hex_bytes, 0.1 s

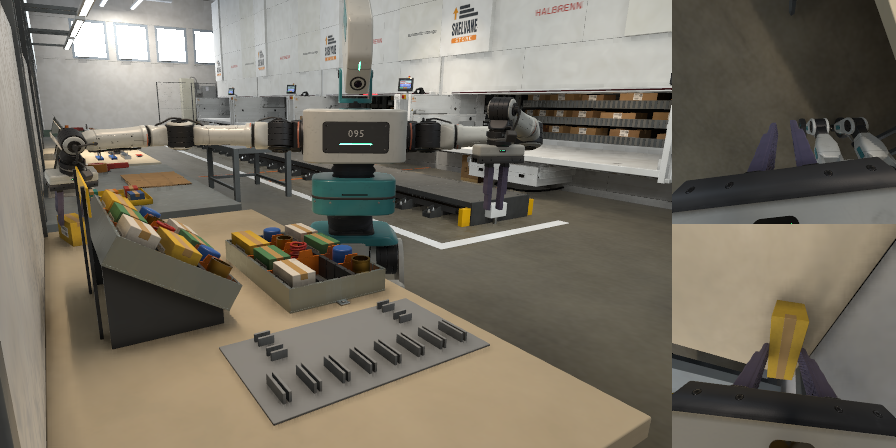R -803 350 1387, -26 93 27, -72 0 -70, 52. L 437 272 1265, 0 100 0, -99 0 -14, 24. Base. Camera 1259, 0 25 97, 100 -1 0

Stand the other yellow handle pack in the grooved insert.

7D37FC779800800800AAA800800800800800800CFF800800800
